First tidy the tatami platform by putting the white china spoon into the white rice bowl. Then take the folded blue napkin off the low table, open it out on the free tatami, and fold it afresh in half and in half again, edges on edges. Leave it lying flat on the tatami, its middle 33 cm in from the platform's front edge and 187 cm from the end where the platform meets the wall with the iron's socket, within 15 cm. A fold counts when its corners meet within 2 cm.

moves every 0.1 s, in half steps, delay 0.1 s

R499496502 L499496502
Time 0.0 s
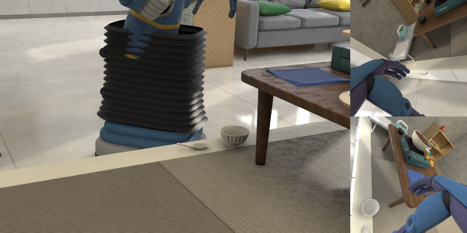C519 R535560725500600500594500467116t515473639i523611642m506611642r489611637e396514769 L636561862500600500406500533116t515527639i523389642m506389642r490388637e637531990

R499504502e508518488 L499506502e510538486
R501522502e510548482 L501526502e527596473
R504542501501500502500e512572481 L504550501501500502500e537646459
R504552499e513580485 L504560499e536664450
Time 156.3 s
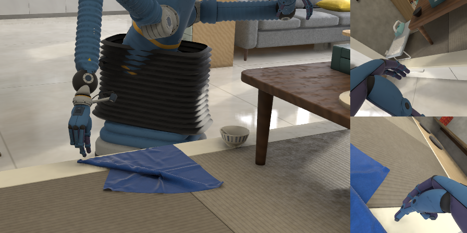C519 R430668654509600498478500402009t516524644i515562643m506534579r491531570e430522759 L636580862500600500406500533116t515527639i523389642m506389642r490388637e649586973

R524494468495536494500
R526498468495536494500
R526498470497536495500e603518458
R526498468497536495500e598524461
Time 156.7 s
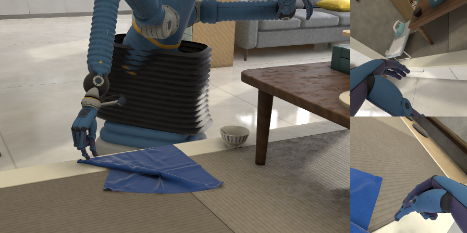C519 R435668647512599492453498412009t516524644i515562643m506534580r491531570e446522752 L636580862500600500406500533116t515527639i523389642m506389642r490388637e649586973

R526500468495536494500e570528469
R528504469495536494500e535532475
R530504469495536494500e506534479
R530504469497536495500e496538480
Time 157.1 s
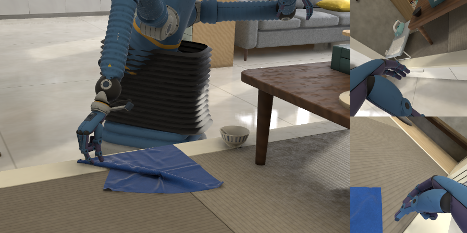C519 R441669639513598486431499427009t516524644i515562643m506534580r491531570e461526747 L636580862500600500406500533116t515527639i523389642m506389642r490388637e649586973

R531506467498536493500e496544478
R531508467496536493500e501548475
R531508467495536494500
R530510469497536495500m500501502
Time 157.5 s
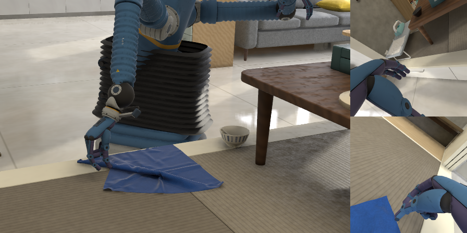C519 R448671632514597481415502448009t516524644i515562643m506534580r491531570e461532743 L636580862500600500406500533116t515527639i523389642m506389642r490388637e649586973

R533510468497536495500t499497498
R530510471495534494500
R521506479497524497500m500500502
R512500489499514498500
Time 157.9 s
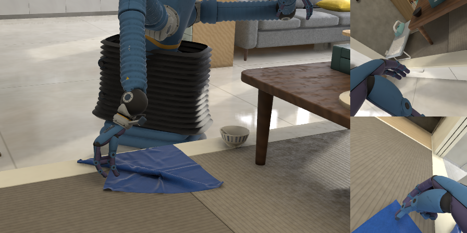C519 R454674625511596476404504472007t517527644i515562643m506535581r491531570e461541739 L636580862500600500406500533116t515527639i523389642m506389642r490388637e649585973

R506496495
hold
hold
Rm500500501
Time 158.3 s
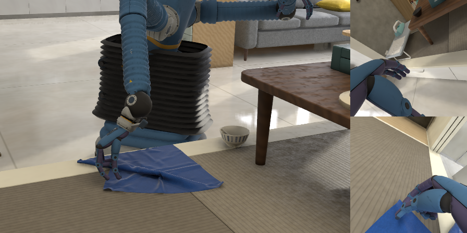C519 R456675623511596475403505478006t517527644i515562643m506535581r491531570e461544738 L636580862500600500406500533116t515527639i523389642m506389642r490388637e649585973

hold
R499494502
Rt499494499
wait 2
R499500502
R499504502
R500514500
